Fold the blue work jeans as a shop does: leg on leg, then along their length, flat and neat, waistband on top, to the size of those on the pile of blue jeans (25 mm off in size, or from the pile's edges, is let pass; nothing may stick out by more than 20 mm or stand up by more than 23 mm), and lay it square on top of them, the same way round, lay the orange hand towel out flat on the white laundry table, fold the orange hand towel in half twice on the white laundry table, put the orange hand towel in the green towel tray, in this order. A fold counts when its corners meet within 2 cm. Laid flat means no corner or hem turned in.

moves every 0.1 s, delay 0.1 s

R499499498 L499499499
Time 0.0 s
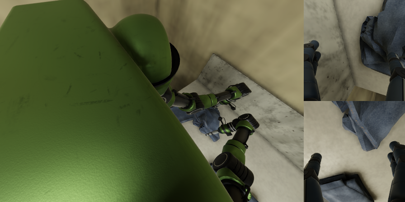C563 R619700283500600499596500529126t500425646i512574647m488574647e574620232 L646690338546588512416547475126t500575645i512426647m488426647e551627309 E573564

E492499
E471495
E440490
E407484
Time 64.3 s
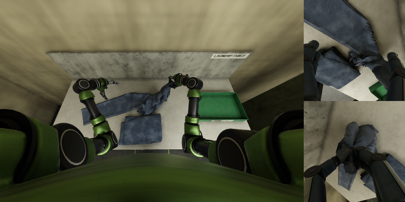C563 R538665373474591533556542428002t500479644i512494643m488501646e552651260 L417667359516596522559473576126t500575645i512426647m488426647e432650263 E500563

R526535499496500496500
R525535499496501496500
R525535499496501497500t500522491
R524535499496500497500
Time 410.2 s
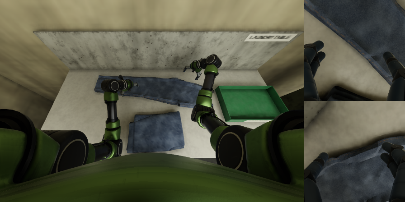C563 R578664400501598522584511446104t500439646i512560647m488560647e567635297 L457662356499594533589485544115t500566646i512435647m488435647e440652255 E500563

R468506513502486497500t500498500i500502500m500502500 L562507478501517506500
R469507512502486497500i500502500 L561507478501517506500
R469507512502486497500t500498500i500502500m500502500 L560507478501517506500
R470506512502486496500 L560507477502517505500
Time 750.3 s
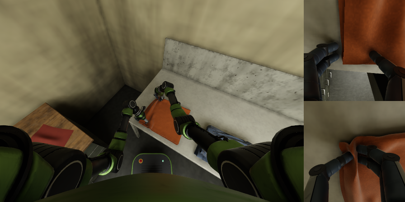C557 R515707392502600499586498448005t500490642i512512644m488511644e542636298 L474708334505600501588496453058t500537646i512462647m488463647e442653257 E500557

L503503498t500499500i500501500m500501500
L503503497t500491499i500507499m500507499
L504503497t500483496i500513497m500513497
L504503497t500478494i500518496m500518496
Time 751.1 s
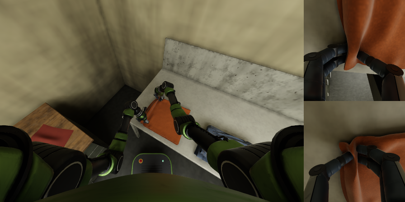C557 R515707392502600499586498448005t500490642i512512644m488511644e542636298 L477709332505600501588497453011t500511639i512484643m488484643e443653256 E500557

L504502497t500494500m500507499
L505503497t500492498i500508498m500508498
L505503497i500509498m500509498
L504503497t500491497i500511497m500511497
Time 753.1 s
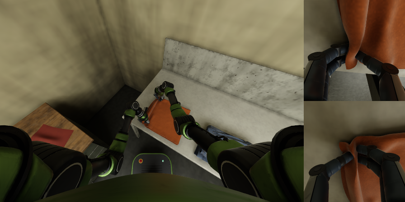C557 R515707392503600499586498448005t500490642i512512644m488511644e542636298 L479709331505600502588497453005t500509642i512486645m488487645e443653255 E500557

R506483495500500503500 L507483494503500501500i500513495
R509480494501500504500i500489496 L510480493504500501500t500487494
R513479491502500504500 L513479491504499501500
R515480490502500504500 L514480491504499501500i500513495
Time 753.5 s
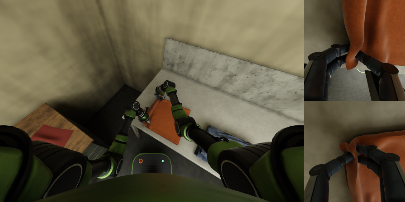C557 R516702390500600500586500448004t500490642i512512644m488511644e544638295 L481704330504600505588499453005t500509642i512487645m488487645e442653252 E500557

R517481489502500504500 L514480490504499501500
R517481490503500505500 L514481490505500501500
R517482489503500505500 L515481490505500501500
R517482489503500505500 L515481490504500500500
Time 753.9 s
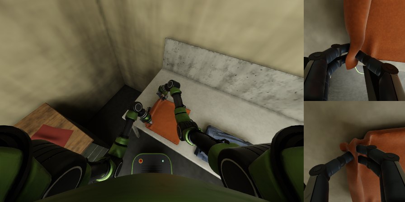C557 R521696387495600502586505449004t500490642i512511644m488511644e547641290 L485698327502600510589502454005t500508642i512487645m488487645e442653249 E500557

R517482489503500504500 L515481489504500500500
R517482490503500504500 L515481489504500501500
R516482490503500504500 L515481489505500501500m500514495
R516482489502500505500 L515481489505500501500
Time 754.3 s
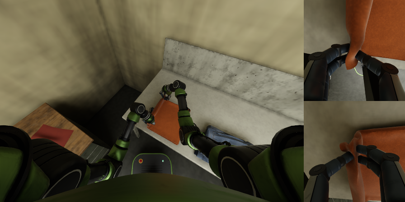C557 R527690384490599506585512449004t500490642i512511644m488511644e550644285 L490692324502599515589505454005t500508642i512487645m488487645e441653247 E500557

R515481489502500505500 L515481489504499501500i500514495
R515480490502500504500m500490497 L515481490504499500500
R515480489502500504500 L516481489503499500500t500487494
R516481489503500504500i500489496 L515481489503500500500i500514494m500514494
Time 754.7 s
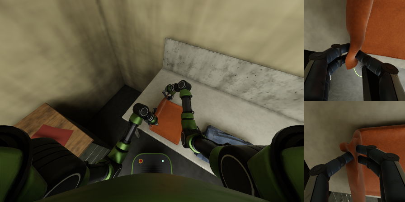C557 R532684381485598509584518449004t500490642i512511644m488511644e552646281 L495685321500598520589509455004t500508642i512487646m488487646e441653246 E500557

R516481489503500504500t500513494m500489496 L515481489503500501500t500486494
R516482489503500504500t500514494 L515482489503500501500
R514483490502500504500 L514484490503500501500
R512485491502500503500i500489496 L512486491503500500500
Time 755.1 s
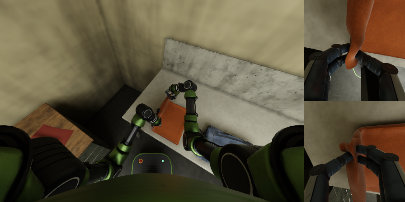C557 R537678378481597512583523450004t500490642i512511644m488510645e554647277 L500679318499597523589511455004t500508642i512487646m488487646e441653246 E500557

R509488493 L509488493
R507491495501500502500i500488495 L507491495
R504494496t500515493m500489495 L504494497501500500500
hold
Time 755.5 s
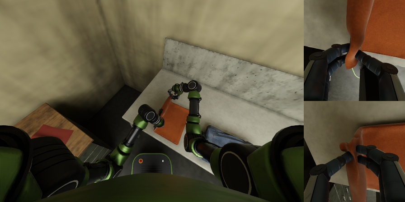C557 R540674376478596514583526450004t500490643i512511645m488510645e555648276 L504675316499597525589512456004t500508642i512487646m488487646e442653247 E500557

hold
hold
hold
R498499500
R497499502 L498499501 B498499499
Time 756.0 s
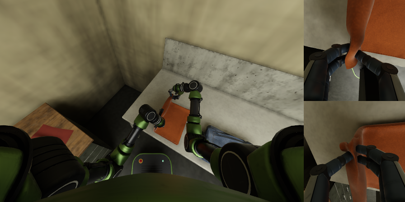C557 R541673375477596514582527450004t500490643i512511645m488510645e555648275 L504675315499597526589513456004t500508642i512487646m488487646e442653247 E500557

R496499503 L496500502 B497498499
R495499504500499500500 L495499503 B496496499
R493499505 L494499504500499500500 B495495498
R491499507 L492499507 B493495498
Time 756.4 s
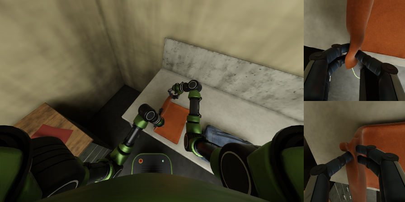C557 R540673377477596514583527451004t500490643i512511645m488510645e555648276 L503675316499597526589512456004t500508642i512487646m488487646e442653247 E500557

R489499509 L491500509 B493495498
R487499510 L489500509501499500500 B492494497
R486499512501499500500 L487500511 B491492496
R485499513 L486499512 B490492496
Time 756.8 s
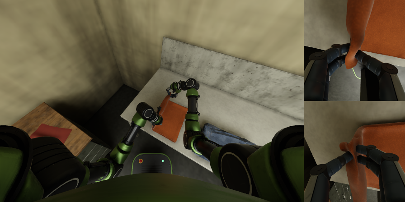C557 R536673380477596513583527451004t500490643i512511645m488510645e554647280 L500675319499597526589512457004t500508642i512487646m488487646e442653248 E500557

R484498514 L486499512 B489491497
R483499515500499500500 L485499513500499501500 B488491496
R481499515 L484500514 B488490496
R481499516500499500500 L483499515500498501500 B488490496
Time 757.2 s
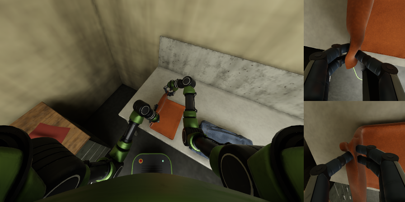C557 R531673385477596513584527452004t500490643i512511645m488510645e553645284 L496675324499597526590513458004t500508642i512487646m488487646e442653249 E500557

R480499517 L482500516 B487490496
R479499518501499500500 L482499517 B486490495
R479499517501499500500 L481499516501499500500 B486490495
R479498517501498500500 L481499515 B487489495
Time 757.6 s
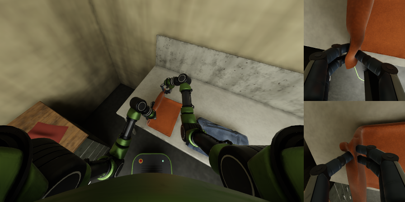C557 R525673391477596513584527453004t500490643i512511645m488510645e551642289 L490675329498597526590513459004t500508642i512487646m488487646e443653251 E500557

R479499517 L481499516500499500500 B487489496
R479499518 L482500516500499500500 B487490496
R479500517500499501500 L482499516500498500500 B487490495
R479498516 L481499515 B487490495
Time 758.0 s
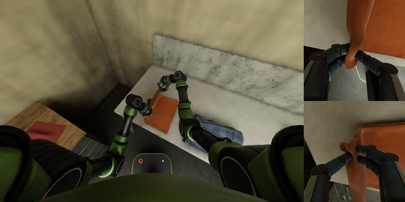C557 R518673397477596513585527454004t500490643i512511645m488510645e548639295 L484675335498597526591513460004t500508642i512487646m488487646e443653254 E500557

R480498515 L482499514 B487490496
R481498515501499500500 L483499514 B488491496
R482499514 L484499513501499501500 B489491496
R483499514 L485500513 B490492496
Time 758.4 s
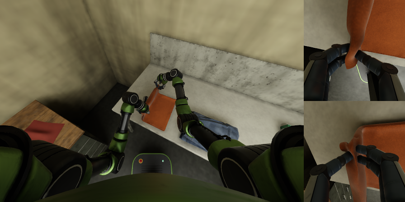C557 R511673402476596513585527455004t500490643i512511645m488510645e546635301 L478675340498597526591513461004t500508642i512487646m488487646e443653257 E500557

R484499512500499500500 L486500512500499500500 B491493497
R486499511 L487499510500499500500 B491493497
R487499509500499500500 L488499509 B492494498
R488499508 L490499507 B493495498
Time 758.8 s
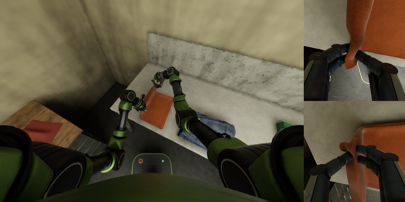C557 R507674406476596512586527456004t500490643i512511645m488510645e544631305 L474675344497597526592513462004t500508642i512487646m488487646e443652259 E500557

R490498507 L492499506 B495496498
R492499506 L493500505 B496496498
R494499504 L495500504 B497497499
R496499502 L497499502500499500500
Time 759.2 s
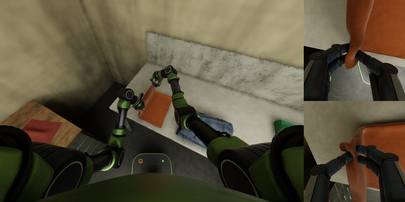C557 R503673409476596512586527456004t500490643i512511645m488510645e543628308 L471675347497597526592513463004t500508642i512487646m488487646e443652261 E500557

L498499500
hold
hold
R500499499
